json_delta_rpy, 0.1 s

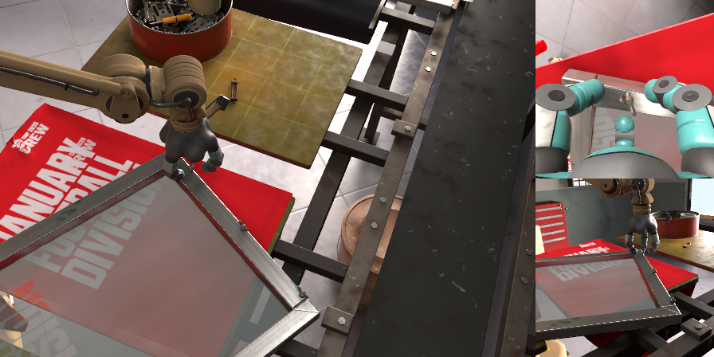R 732 -159 56, 0 0 -100, -2 -100 0, 45, tips 0 -33 119, 29 17 120, -28 16 120. Camera 542 -850 1001, 27 52 -81, 92 -39 6

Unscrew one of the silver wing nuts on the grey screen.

{"arm": {"position": {"x": 0.1, "y": -0.2, "z": 0.4}, "rotation": {"roll": 0.0, "pitch": 0.0, "yaw": -11.9}}}
